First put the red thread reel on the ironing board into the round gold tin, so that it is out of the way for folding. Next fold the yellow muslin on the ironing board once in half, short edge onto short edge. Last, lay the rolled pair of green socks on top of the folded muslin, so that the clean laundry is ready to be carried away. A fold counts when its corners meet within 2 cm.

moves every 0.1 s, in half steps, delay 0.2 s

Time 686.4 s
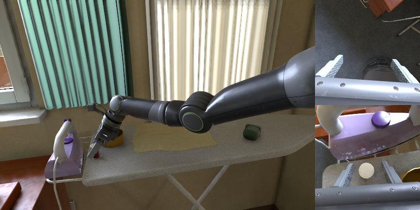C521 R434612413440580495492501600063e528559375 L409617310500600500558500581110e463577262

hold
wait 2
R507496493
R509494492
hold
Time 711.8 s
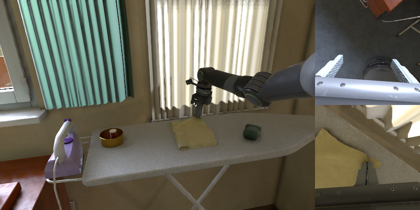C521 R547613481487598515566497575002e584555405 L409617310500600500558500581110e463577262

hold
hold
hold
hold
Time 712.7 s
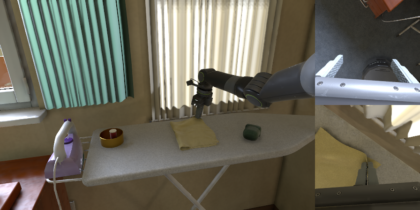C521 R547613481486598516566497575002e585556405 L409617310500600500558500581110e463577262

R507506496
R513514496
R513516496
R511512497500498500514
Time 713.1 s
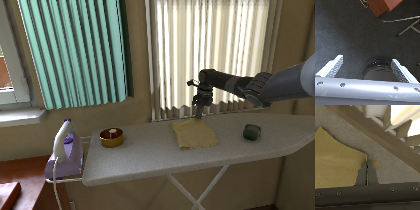C521 R548614481486598516566497575002e585556405 L409617310500600500558500581110e463577262

R507506496
hold
hold
hold
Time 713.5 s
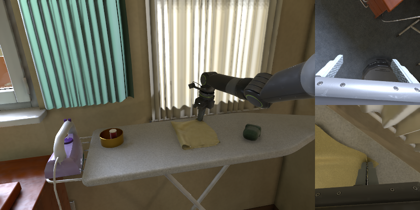C521 R550617481486598515565498576008e585556404 L409617310500600500558500581110e463577262

hold
R501494496
R501484496
R500474494
R495474489
R488478484
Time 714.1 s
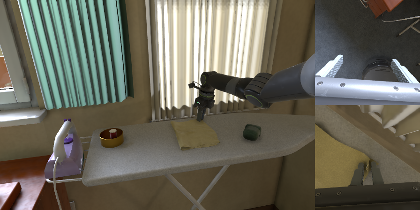C521 R550616482486598515565497576016e585556405 L409617310500600500558500581110e463577262

R482486478
R479498476
R485512481
R493520490
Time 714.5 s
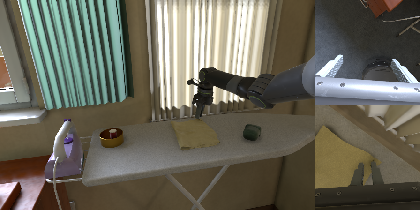C521 R547612479486598516565497576016e587557404 L409617310500600500558500581110e463577262

R497520494
R501514496
R501504496
hold
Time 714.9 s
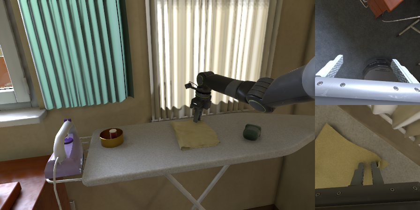C521 R545616477486598515565497576016e586560403 L409617310500600500558500581110e463577262

hold
R501498496
hold
hold
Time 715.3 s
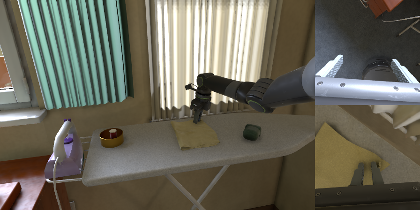C521 R545617477486598515565497576016e586560402 L409617310500600500558500581110e463577262

R499498496
R499500496
R501500496500500500511
R503500497
R504500501500500500523
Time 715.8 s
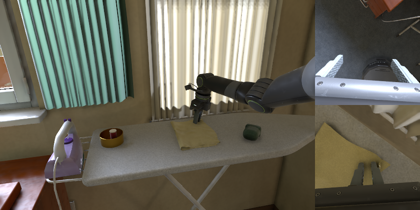C521 R545617477486598515565497576016e585560402 L409617310500600500558500581110e463577262

R506500503
R508500503500500500513
R511500506
R510500504500500500512
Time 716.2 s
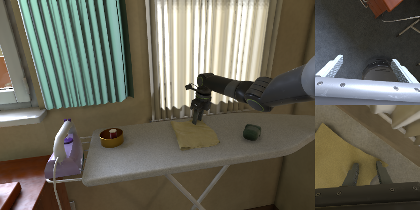C521 R545617478486598515565498576039e585559403 L409617310500600500558500581110e463577262

R511500506
R511500506
R511500506
R508500503
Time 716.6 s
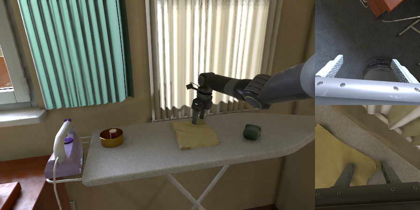C521 R547617480485598515565498576062e583557404 L409617310500600500558500581110e463577262

hold
hold
R506500497
hold
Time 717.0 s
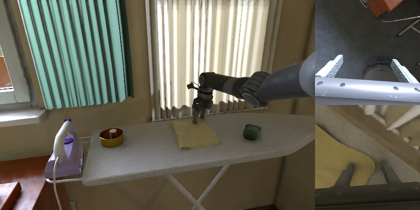C521 R548617481485598515565498576062e582555405 L409617310500600500558500581110e463577262

R501494496500500500500
R504478496501502499500
R509462494504498499500
R516460488501484501500
R520468481500468506500
R519478482501452510500
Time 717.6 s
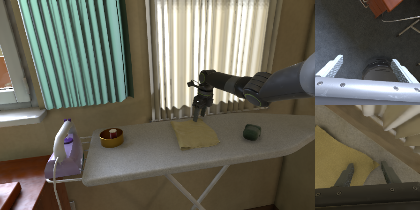C521 R549614482486598515565497576061e585555405 L409617310500600500558500581110e463577262

R517490480501440510500
R519494479501436510500
R523492478501434510500
R526492475500434511500
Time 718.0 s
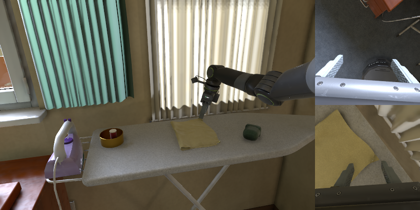C521 R553609478476597509535500594061e594555405 L409617310500600500558500581110e463577262

R527492474501436513500
R523492478501446510500
R519494482501460507500
R509496489501478504500
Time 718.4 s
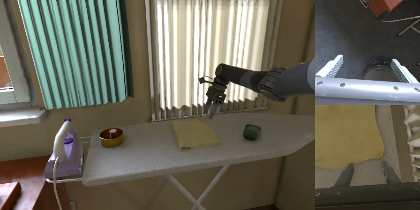C521 R558608474466594495486500599061e597552406 L409617310500600500558500581110e463577262

hold
R500496494
hold
R504496490501500499505
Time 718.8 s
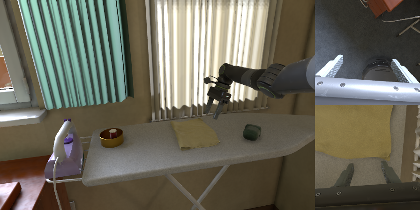C521 R560608472465593488467499594061e596550407 L409617310500600500558500581110e463577262

R522490473503492494500
R543484453504482493511
R563478433507476490500
R575474422507472487523
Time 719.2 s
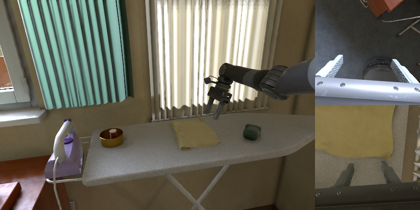C521 R562607470467594488465499593061e601551406 L409618310500600500558500581110e463577262

R576474418507468487500
R575474419507468487500
R575474419507468487500
R571474423506468489500
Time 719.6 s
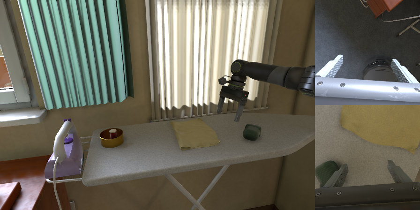C521 R577603455478597488446498584090e627548398 L409617310500600500558500581110e463577262

R559478437504474490500
R545482454502482493500
R523488475
R507494490500498500500
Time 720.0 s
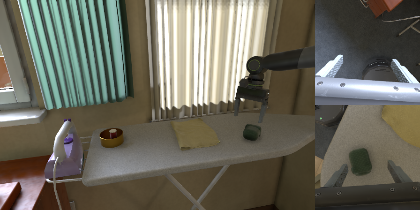C521 R592598440490599490428500569090e645522393 L409617310500600500558500581110e463576262

hold
hold
hold
hold
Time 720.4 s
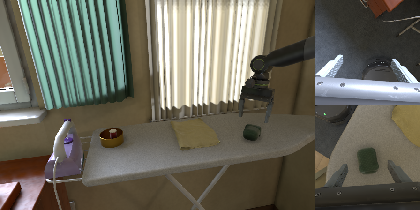C521 R594597437491599489425501566090e644513393 L409617310500600500558500581110e463576262

R504494493
hold
R506496494
hold
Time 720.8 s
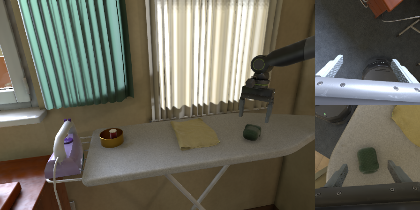C521 R595597437491599489425501567090e644512393 L409617310500600500558500581110e463576262

hold
hold
R483502494503510497460
R462508492503520494460
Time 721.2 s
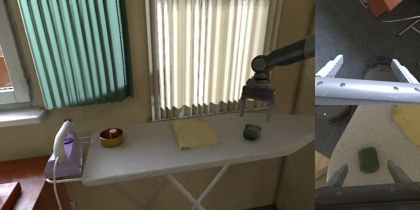C521 R595597437491599489425501567090e644511393 L409617310500600500558500581110e463576262

R444516493503528494460
R432520493503534494460
R427522493502538493460
R427522493503538492460
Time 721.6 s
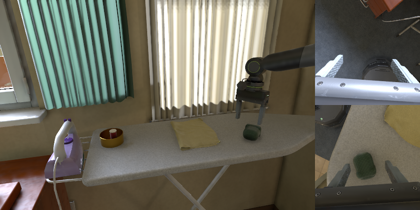C521 R587600436493599492435502576072e644526393 L409617310500600500558500581110e463576262

R427522493504538493466
R428522492504538493500
R435520493504538493500
R445518495504534493500
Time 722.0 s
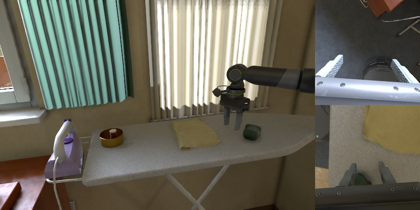C521 R571605435497600495460503592042e632552394 L409617310500600500558500581110e463576262

R462520495501522496500
R479526495
R492528497
R500526497
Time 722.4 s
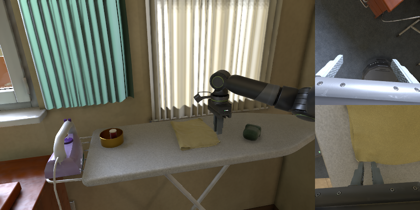C521 R558610435501600498483503599016e617566393 L409617310500600500558500581110e463576262

R501522496
R500516497
hold
hold
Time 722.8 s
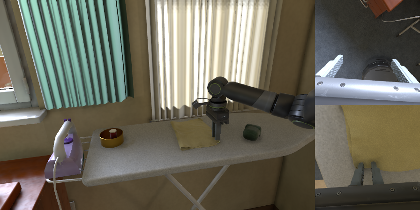C521 R557616434501600497483503599016e615571391 L409617310500600500558500581110e463577262

hold
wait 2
R500500500
hold
R499498499
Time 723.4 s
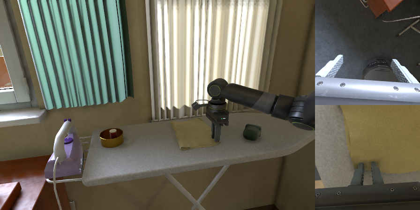C521 R557617434501600497483503599016e614571391 L409617310500600500558500581110e463576262

hold
R500498497
hold
hold
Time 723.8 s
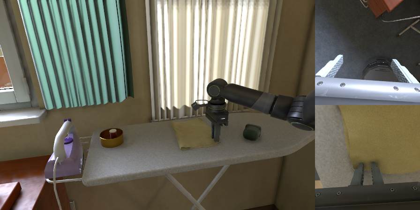C521 R557618435501600497483503599016e614571391 L409617310500600500558500581110e463576262

R500500497
hold
R500500497500500500509
R501500496
R502500493500500500518
R502502490
R502502487500500500527
R503500489
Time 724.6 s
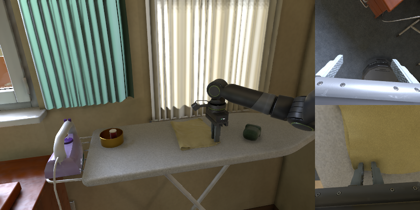C521 R557618435501600498483502599016e614572391 L409617310500600500558500581110e463576262

R503502489500500500511
R504502487
R504502487
R504500487
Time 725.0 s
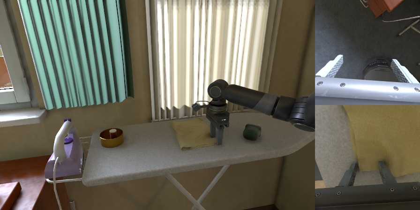C521 R557618432501600498483502599052e615572390 L409617310500600500558500581110e463576262

R504500487
hold
hold
R501502496
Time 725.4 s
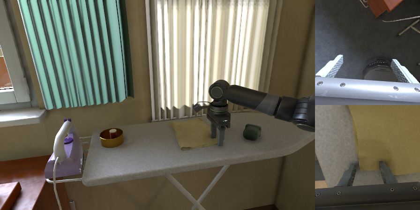C521 R557618431500600498483502599052e617572389 L409617310500600500558500581110e463576262

hold
R500496497500500500500
R506478497
R516454499499500499500
R534438501
R552432505500498500538
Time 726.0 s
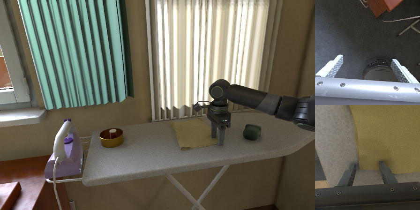C521 R558616431500600498483502599052e617571390 L409617310500600500558500581110e463576262

R556446507499482504500
R549468505497462508500
R556484507496452510500
R571488510496448510500
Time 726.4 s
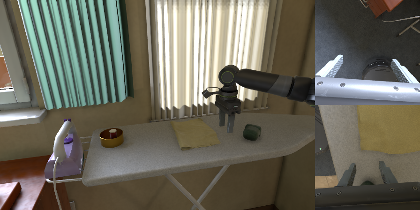C521 R567603432500600498477502597054e629555394 L409617310500600500558500581110e463576262

R579486510496448510500
R580486508496450510500
R568488507497458508500
R552490505497470506500
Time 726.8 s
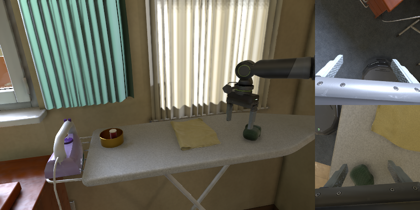C521 R582601435494600493442502581090e642534393 L409617310500600500558500581110e463576262

R530492502499482504500
hold
hold
hold
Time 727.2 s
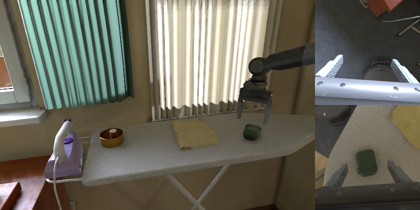C521 R593599437491599489424501565090e645519392 L409617310500600500558500581110e463576262

hold
R503498494
R503506494
R503524494
R504544496
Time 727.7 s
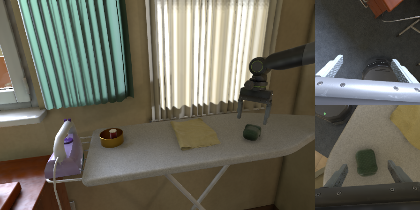C521 R593599437491599489424500565090e645519392 L409617310500600500558500581110e463576262

R504558496500502500500
R501558496
R501548496503502500500
R501530496
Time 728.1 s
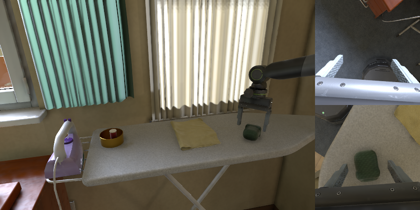C521 R594608437491599489424501565090e646532391 L409617310500600500558500581110e463576262

R501512496
hold
hold
R500496497500500500460
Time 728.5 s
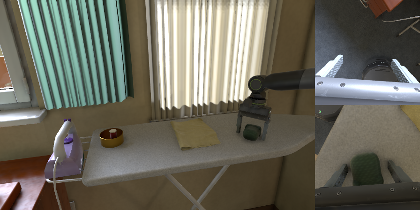C521 R594616436491599490425500566090e645541389 L409617310500600500558500581110e463576262

R500496497500500500460
R503496497500500500460
R503498497500500500460
R500498497500500500473
R500498497
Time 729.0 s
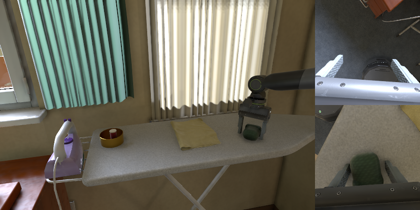C521 R594616436491599489425500566070e645541389 L409617310500600500558500581110e463576262

hold
hold
hold
hold
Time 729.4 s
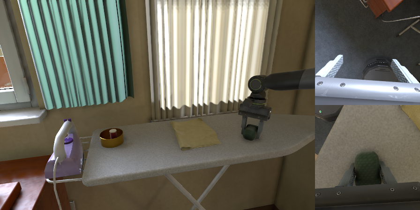C521 R594616437491599489425500566049e645542389 L409617310500600500558500581110e463576262

hold
R501498496500500500496
R500496497
R492478500
R480456503
R460440508
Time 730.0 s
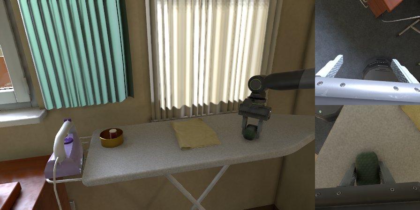C521 R593616437491599489425500566046e645541389 L409617310500600500558500581110e463576262

R442436515
R437452519500508500500
R439472517500520500500
R436486517501528501500
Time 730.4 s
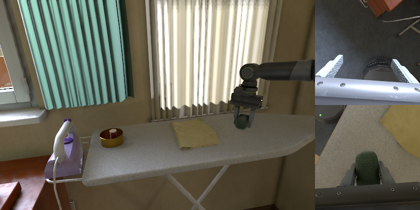C521 R583603440491599489425500566046e641539393 L409617310500600500558500581110e463576262

R428494520501534501500
R415498524500536500500
R403498527501536499500
R408498525501534499500
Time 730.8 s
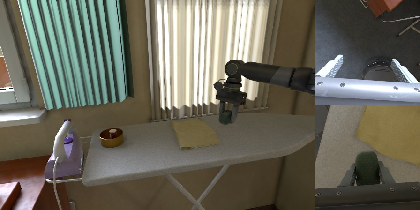C521 R568601445488599492443500582046e629550397 L409617310500600500558500581110e463576262

R420500521500534500500
R439504515501530501500
R453510512503520500500
R460520511501510501500
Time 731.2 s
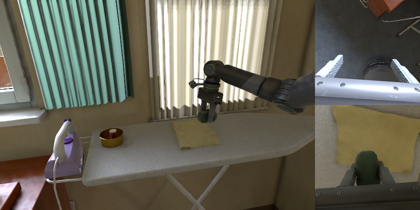C521 R548602451487599494466501594046e606560400 L408618310500600500558500581110e463576262

R462530509
R467538507
R477540502501500499500
R487532501
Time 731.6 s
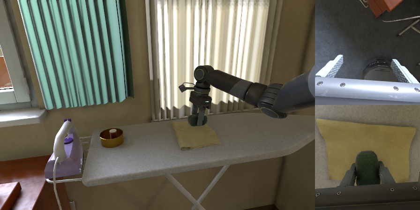C521 R539608453486599496473501596046e595564400 L409617310500600500558500581110e463577262

R494524500
R499512499
hold
hold
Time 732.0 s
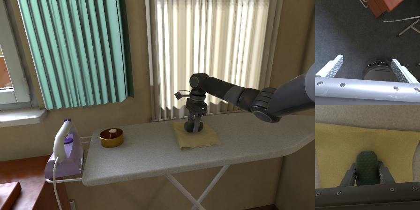C521 R536615454487599496473501596046e589567399 L409617310500600500558500581110e463577262

R501496496500500500536
hold
hold
hold
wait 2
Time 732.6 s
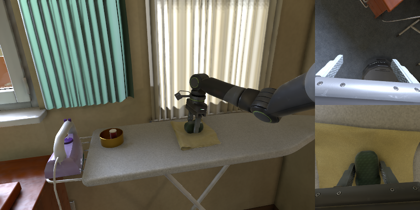C521 R536615454487599496473501596061e589567398 L409617310500600500558500581110e463577262

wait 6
R500496497
R500482497
R501464496
R503440497
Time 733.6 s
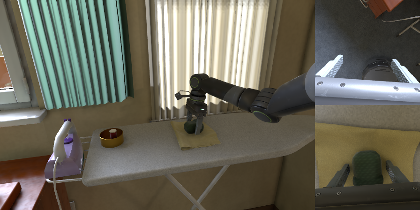C521 R536615454487599496473501596082e589567399 L409617310500600500558500581110e463577262

R506422497
R525416503
R548422509
R555438511
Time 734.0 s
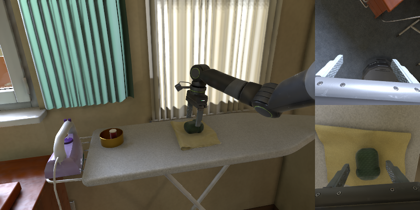C521 R537603454487599496473500596082e591562401 L409617310500600500558500581110e463577262

R548458509
R530478505
R510490499
hold
